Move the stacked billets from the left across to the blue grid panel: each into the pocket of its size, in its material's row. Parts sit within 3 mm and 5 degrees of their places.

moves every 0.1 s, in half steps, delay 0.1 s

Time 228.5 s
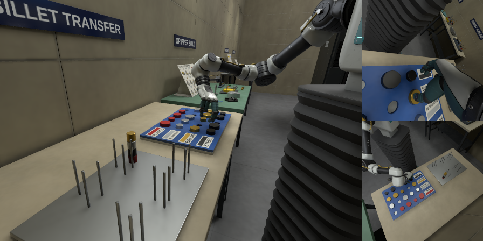C520 R529565441484599493537499407062t515508624i524585625m506585626r490541566l479539559e602522474

R452482449502540496500
R452482449500540497500
R451482452500540497500
R451484452500540497500
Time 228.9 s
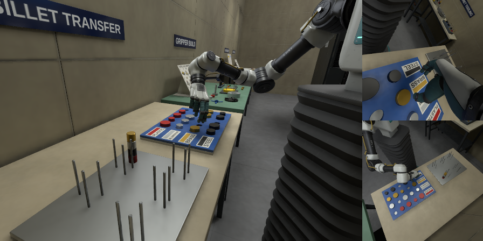C520 R519562432486599498510500401062t515508624i524585625m506585626r490540566l479539559e596528464

R451484452500540497500
R453484451500540497500
R451482452500540497500
R451484452500540497500
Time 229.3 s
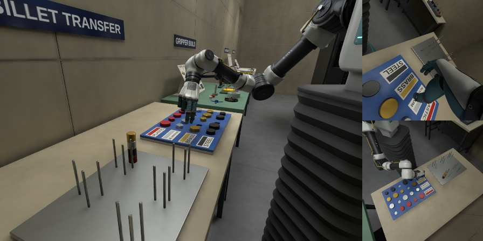C520 R509559423489599501483499402062t515508624i524585625m506585626r490540566l479539559e590534451

R451484452500540497500
R454484452500540497500
R454482452499540498500
R453482453499540498500
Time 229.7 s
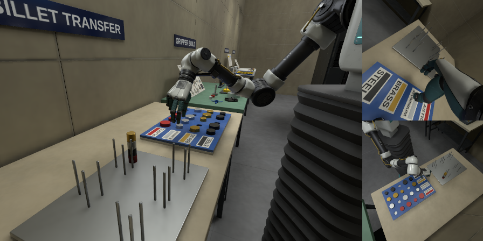C520 R499557414492600504456500410062t515508624i524585625m506585626r490540566l479539559e584536435

R451482452499540498500
R451482452499540498500
R454482452499540498500
R453484453499540498500
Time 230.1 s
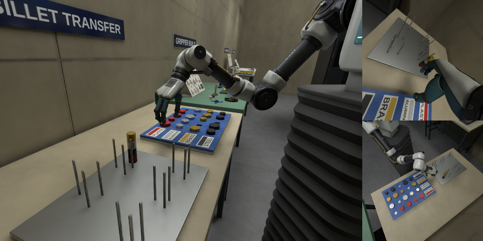C520 R489554405495600504433500426062t515508624i524585625m506585626r490540566l479539559e578535420

R453484453499538498500
R453482453499540498500
R454482452499540498500
R454484452497540500500
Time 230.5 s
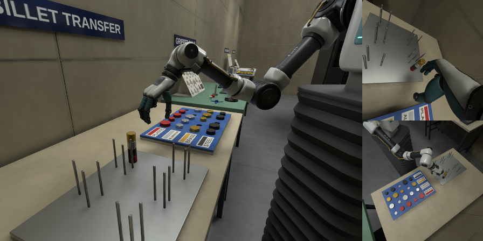C520 R481552397498600503418500443062t515508624i524585625m506585626r490540566l479539559e574531410

R453488453497540500500
R453492453497540500500
R453496453497540500500
R460506460498534501500
